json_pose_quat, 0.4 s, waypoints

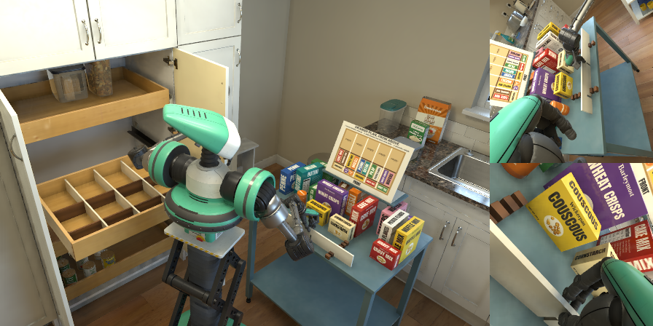R 469 -295 865, -11 -33 -94, 95 -31 0, 3, tips 15 37 124, 24 54 126, 7 55 125, -10 40 63, -21 39 56. L 391 172 1135, 21 4 -98, -18 98 1, 13, tips 15 -27 124, 15 -66 125, 7 -43 74, -10 -40 66, -21 -39 60. Base. Camera -1082 -749 2153, 76 41 -50, 50 -87 4
{"right": {"position": [0.469, -0.295, 0.865], "rotation": [0.103, 0.797, 0.578, -0.144], "gripper": 0.003, "thumb": [0.015, 0.037, 0.124], "index": [0.024, 0.054, 0.126], "middle": [0.007, 0.055, 0.125], "ring": [-0.010, 0.040, 0.063], "little": [-0.021, 0.039, 0.056]}, "left": {"position": [0.391, 0.172, 1.135], "rotation": [0.106, -0.087, 0.990, 0.013], "gripper": 0.013, "thumb": [0.015, -0.027, 0.124], "index": [0.015, -0.066, 0.125], "middle": [0.007, -0.043, 0.074], "ring": [-0.010, -0.040, 0.066], "little": [-0.021, -0.039, 0.060]}, "base": [0.000, 0.000, 0.000]}

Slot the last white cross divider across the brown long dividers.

{"right": {"position": [0.468, -0.295, 0.872], "rotation": [0.105, 0.796, 0.579, -0.143], "gripper": 0.000, "thumb": [0.017, 0.055, 0.118], "index": [0.022, 0.045, 0.122], "middle": [0.006, 0.047, 0.121], "ring": [-0.010, 0.040, 0.059], "little": [-0.021, 0.040, 0.053]}, "left": {"rotation": [0.107, -0.084, 0.991, 0.012], "index": [0.014, -0.066, 0.125]}, "base": [0.000, 0.000, -0.001]}
